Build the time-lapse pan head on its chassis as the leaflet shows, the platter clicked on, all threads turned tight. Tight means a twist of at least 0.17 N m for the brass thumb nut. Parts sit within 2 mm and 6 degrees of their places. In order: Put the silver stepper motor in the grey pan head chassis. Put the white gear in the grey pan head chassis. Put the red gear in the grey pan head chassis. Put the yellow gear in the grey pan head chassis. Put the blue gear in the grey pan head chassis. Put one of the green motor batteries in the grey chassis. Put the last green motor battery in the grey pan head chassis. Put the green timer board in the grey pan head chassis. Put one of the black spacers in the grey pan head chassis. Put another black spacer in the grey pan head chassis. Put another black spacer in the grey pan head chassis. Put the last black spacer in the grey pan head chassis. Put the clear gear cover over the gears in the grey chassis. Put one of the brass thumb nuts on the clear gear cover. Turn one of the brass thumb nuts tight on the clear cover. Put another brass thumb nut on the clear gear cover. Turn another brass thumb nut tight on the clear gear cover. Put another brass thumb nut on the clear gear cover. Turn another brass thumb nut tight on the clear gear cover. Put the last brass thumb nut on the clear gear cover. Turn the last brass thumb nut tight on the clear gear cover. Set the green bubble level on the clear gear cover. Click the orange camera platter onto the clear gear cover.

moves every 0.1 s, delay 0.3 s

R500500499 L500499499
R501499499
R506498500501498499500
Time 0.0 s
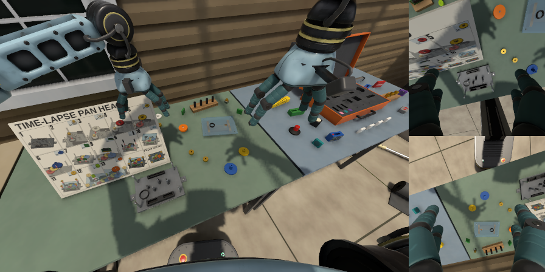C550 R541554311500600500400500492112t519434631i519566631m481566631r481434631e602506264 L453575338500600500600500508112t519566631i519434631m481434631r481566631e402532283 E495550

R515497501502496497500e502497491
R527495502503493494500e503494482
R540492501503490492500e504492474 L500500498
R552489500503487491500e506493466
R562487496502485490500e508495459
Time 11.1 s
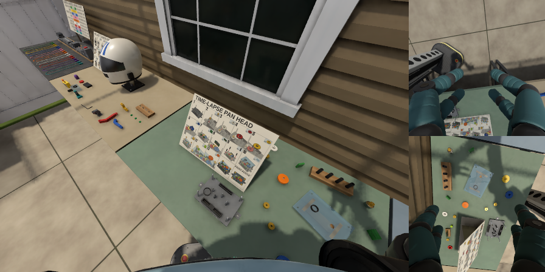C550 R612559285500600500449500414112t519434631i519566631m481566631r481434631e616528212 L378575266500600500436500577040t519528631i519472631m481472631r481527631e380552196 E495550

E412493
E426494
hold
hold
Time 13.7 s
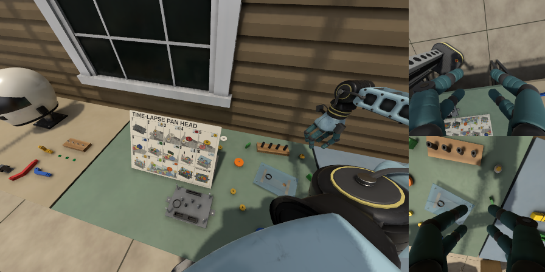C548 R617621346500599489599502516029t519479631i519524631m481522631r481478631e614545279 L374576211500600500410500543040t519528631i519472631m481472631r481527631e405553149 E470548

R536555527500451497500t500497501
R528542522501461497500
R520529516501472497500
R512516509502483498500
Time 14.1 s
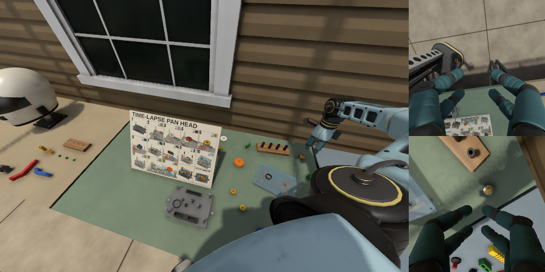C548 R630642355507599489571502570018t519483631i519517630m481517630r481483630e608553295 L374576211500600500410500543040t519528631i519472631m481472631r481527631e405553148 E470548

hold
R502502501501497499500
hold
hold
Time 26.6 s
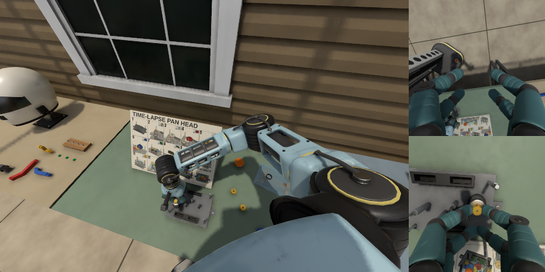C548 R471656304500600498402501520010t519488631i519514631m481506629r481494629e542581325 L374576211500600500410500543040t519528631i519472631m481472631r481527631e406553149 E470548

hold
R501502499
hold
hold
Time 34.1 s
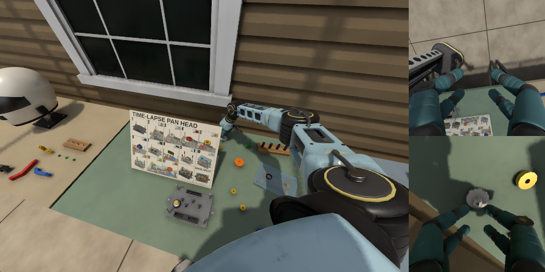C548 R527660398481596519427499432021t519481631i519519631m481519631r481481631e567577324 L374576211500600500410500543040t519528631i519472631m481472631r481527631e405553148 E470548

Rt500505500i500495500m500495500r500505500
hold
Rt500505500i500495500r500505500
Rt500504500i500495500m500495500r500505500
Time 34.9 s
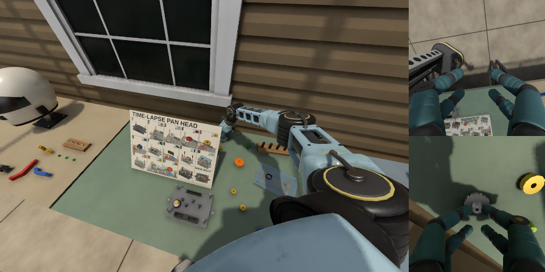C548 R527662398482596520426500432011t519487631i519514631m481513631r481487631e567577324 L374576211500600500410500543040t519528631i519472631m481472631r481527631e405553148 E470548

Rm500497499
hold
hold
R501495499
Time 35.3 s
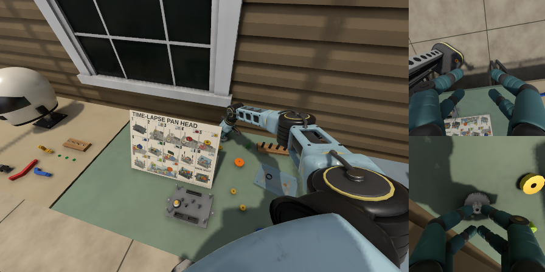C548 R527662398482596520426500432009t519488630i519513631m481507628r481493629e567577324 L374576211500600500410500543040t519528631i519472631m481472631r481527631e405553148 E470548

R501489498
R501481494500499501500
R503474488500498501500
R505469476500496500500
R508467464500493500500
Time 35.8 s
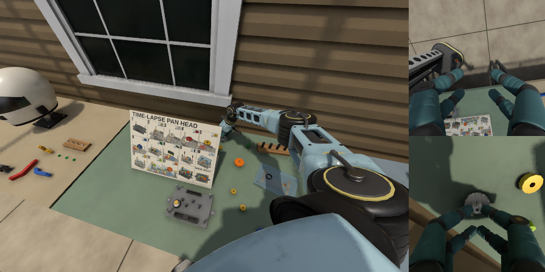C548 R527660398482596520426500432009t519488630i519513631m481507629r481493629e569576324 L374576211500600500410500543040t519528631i519472631m481472631r481527631e405553148 E470548

R510469449499491500500
R512472439499489500500
R514474431499488500500
R514476428499488501500
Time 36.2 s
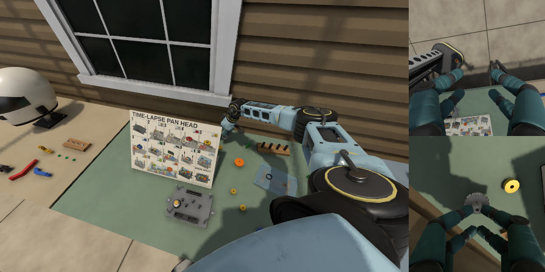C548 R529649388481596520431501428009t519488630i519513631m481507629r481493629e583569319 L374576211500600500410500543040t519528631i519472631m481472631r481527631e405553148 E470548

R514476427498488501500
R514477426498487501500
R514477427498487500500
R512478428498487500500
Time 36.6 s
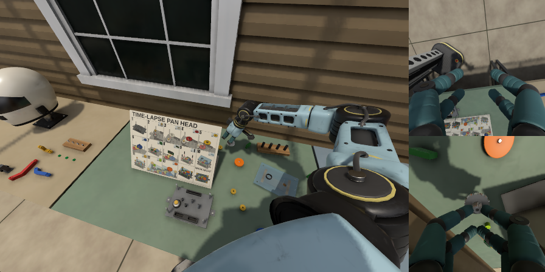C548 R532641368478596518440502420009t519488630i519513631m481507629r481493629e599560308 L374576211500600500410500543040t519528631i519472631m481472631r481527631e405553148 E470548

R504481432498487500500
R493486437498487500500
R477492446499487500500
R462498455499488500500
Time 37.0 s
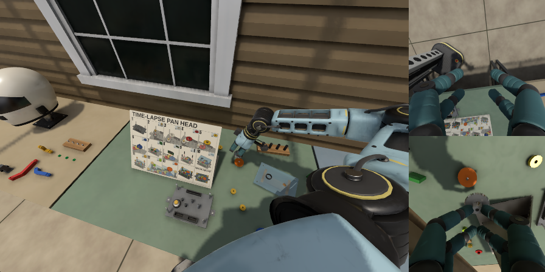C548 R536634344476596515452501413009t519488630i519513631m481507629r481493629e608550295 L374576211500600500410500543040t519528631i519472631m481472631r481527631e405553149 E470548

R447504463499487500500
R438507469499488500500
R432509472499487500500e458541551
R430510473499488501500e448541550
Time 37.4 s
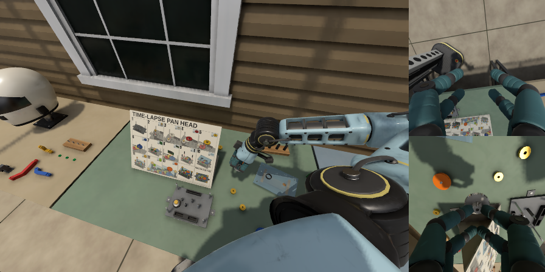C548 R528632327475596511464501407009t519488630i519513631m481507629r481493629e607552298 L374576211500600500410500543040t519528631i519472631m481472631r481527631e405553149 E470548

R429510474500488501500
R430510473500488501500
R431510473501488500500
R434512474500488501500
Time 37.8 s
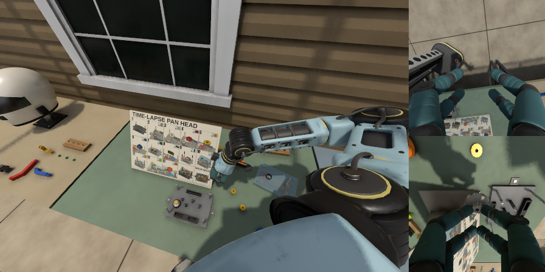C548 R505635317474596506478500402009t519488630i519513631m481507629r481493629e592566314 L374576211500600500410500543040t519528631i519472631m481472631r481527631e405553149 E470548

R443516477500490501500
R454521481500492501500e450522507
R470524487500494501500e465516502
R482525492
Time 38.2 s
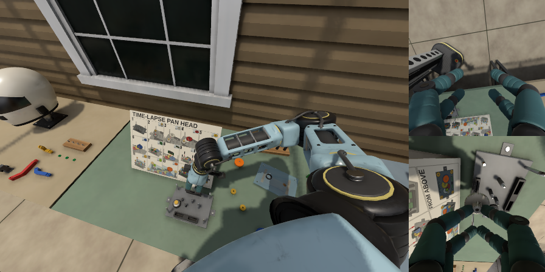C548 R480640308473596501493500400009t519488630i519513631m481507629r481493629e569578323 L374576211500600500410500543040t519528631i519472631m481472631r481527631e405553149 E470548

R492521496
R498516499
R501510500
hold
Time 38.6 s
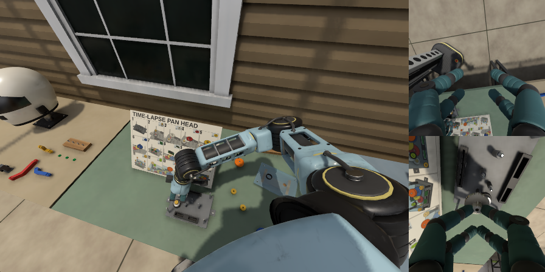C548 R472647304473596500499500400009t519488630i519513631m481507629r481493629e560583324 L374576211500600500410500543040t519528631i519472631m481472631r481527631e406553149 E470548

hold
hold
hold
hold
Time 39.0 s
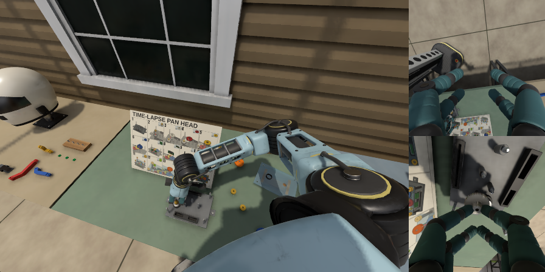C548 R471650304473596500499500400009t519488630i519513631m481507629r481493629e559584323 L374576211500600500410500543040t519528631i519472631m481472631r481527631e406553149 E470548

hold
hold
R502499500
hold
hold
R501500500
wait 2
R501501499
R501502499
R501504499
R501505500
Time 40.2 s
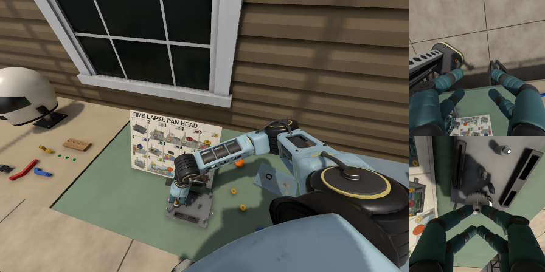C548 R471650305472596500499500400009t519488630i519513631m481507629r481493629e559584323 L374576211500600500410500543040t519528631i519472631m481472631r481527631e406553149 E470548

R501507500
R501508499
R501508499
R501508500
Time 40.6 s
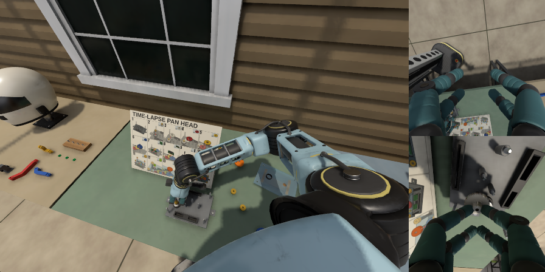C548 R471652305472596500499500400009t519488630i519513631m481507629r481493629e559584323 L374576211500600500410500543040t519528631i519472631m481472631r481527631e405553149 E470548

hold
hold
R501501500501500500500
hold
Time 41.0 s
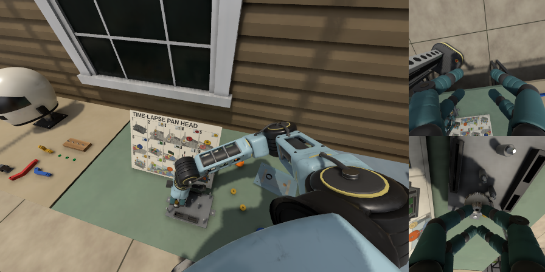C548 R471655304473596500499499400009t519488630i519513631m481507629r481493629e559586322 L374576211500600500410500543040t519528631i519472631m481472631r481527631e405553149 E470548

hold
R501500500
Rt500502500i500496499m500499500r500501500
Rt500501500i500501500m500501500r500501500
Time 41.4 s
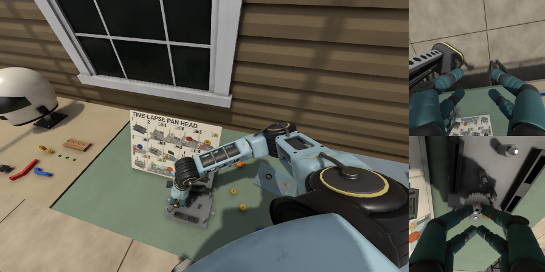C548 R471655305473596501499500400009t519488630i519513631m481507629r481493629e559586322 L374576211500600500410500543040t519528631i519472631m481472631r481527631e405553149 E470548

Rt500498500i500502500m500502500r500498500
Rt500496500i500504500m500504500r500496500
Rt500495500i500504500m500504500r500495500
Ri500503500
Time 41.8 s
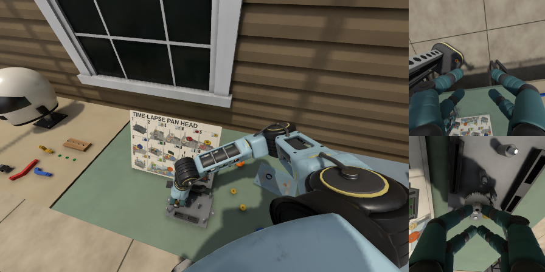C548 R471655305473596501499500400010t519488631i519514631m481508629r481493629e559586322 L374576211500600500410500543040t519528631i519472631m481472631r481527631e405553149 E470548

Ri500503500
hold
Ri500500501m500502500r500497500
Rm500504501r500495501
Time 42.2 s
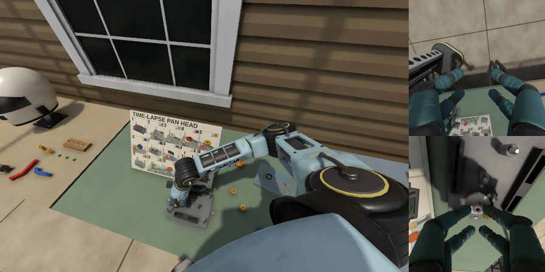C548 R471655305473596501499500400018t519483630i519517631m481512629r481489629e559586322 L374576211500600500410500543040t519528631i519472631m481472631r481527631e405553149 E470548

Rt500499500m500505501
Rm500504502r500496502
hold
hold
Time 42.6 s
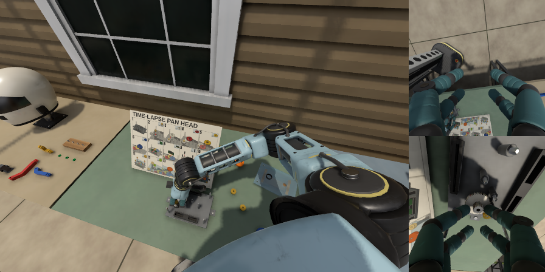C548 R471655304473596501499500400019t519483631i519518631m481514629r481485630e559586322 L374576211500600500410500543040t519528631i519472631m481472631r481527631e405553149 E470548

Rm500501500
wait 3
R501496500
R501490500
R501480500
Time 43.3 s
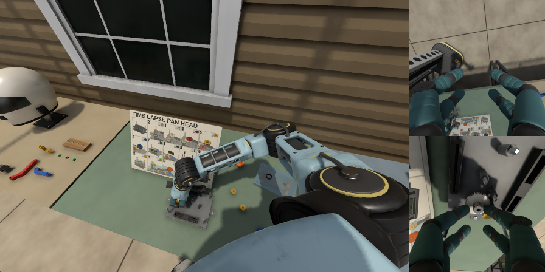C548 R471655304473596501499500400020t519482631i519518632m481518631r481482631e559586322 L374576211500600500410500543040t519528631i519472631m481472631r481527631e405553149 E470548

R501471500i500501500
R501465499r500499500
R502464499e501485507
R501469499e500486507
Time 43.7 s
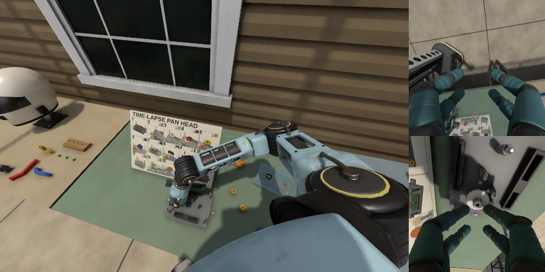C548 R471650305472596501498500400020t519482631i519518632m481518631r481482631e559584323 L374576211500600500410500543040t519528631i519472631m481472631r481527631e405553149 E470548

R501477500
R501486500
hold
hold
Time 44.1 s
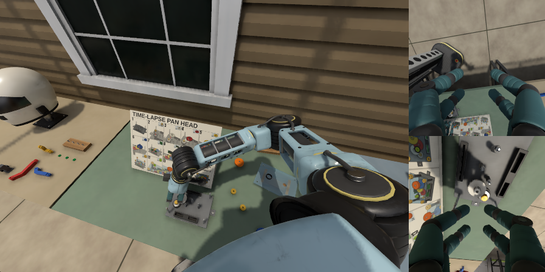C548 R471638304472596501499500400021t519482631i519519632m481518631r481481631e559579325 L374576211500600500410500543040t519528631i519472631m481472631r481527631e405553149 E470548

hold
hold
B502502500
B507507500
B515515500
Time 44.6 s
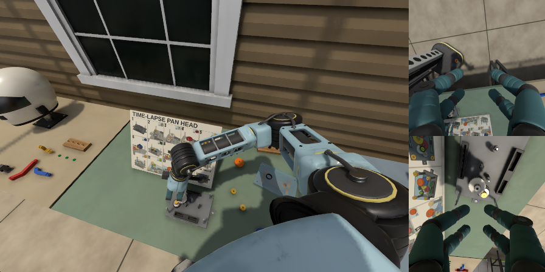C548 R471637304473596501499500400021t519482631i519519632m481518631r481481631e559579325 L374576211500600500410500543040t519528631i519472631m481472631r481527631e405553149 E470548

B522522500
B529529500
B535536500
B540541500
